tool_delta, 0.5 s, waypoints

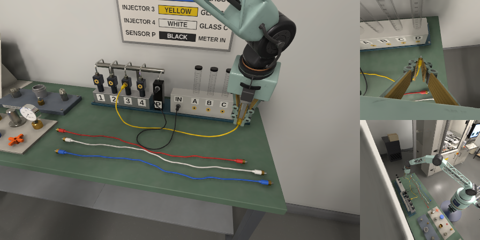R 235 414 549, 13 94 31, 92 1 -39, 12. Base. Camera 508, 2 61 79, 100 -3 0

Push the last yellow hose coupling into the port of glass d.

R540491538509501475488 B500500500
